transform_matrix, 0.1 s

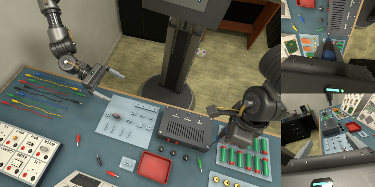R 513 -85 165, -11 96 -26, 99 11 0, 110. L 518 343 222, 0 0 -100, -100 -6 0, 29. Base. Camera 777 200 719, -45 -28 -85, -50 86 -2
right matrix: -0.026 0.994 -0.108 0.513 0.256 0.111 0.960 -0.085 0.966 -0.003 -0.257 0.165; gripper: 0.110
left matrix: 0.065 -0.998 0.002 0.518 -0.998 -0.065 0.001 0.343 -0.001 -0.002 -1.000 0.222; gripper: 0.029
base: 0.000 0.000 0.000

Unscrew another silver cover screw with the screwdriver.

right matrix: -0.026 0.994 -0.108 0.513 0.256 0.111 0.960 -0.085 0.966 -0.002 -0.257 0.165
left matrix: -0.092 -0.996 0.002 0.517 -0.996 0.092 0.001 0.343 -0.001 -0.002 -1.000 0.223; gripper: 0.000
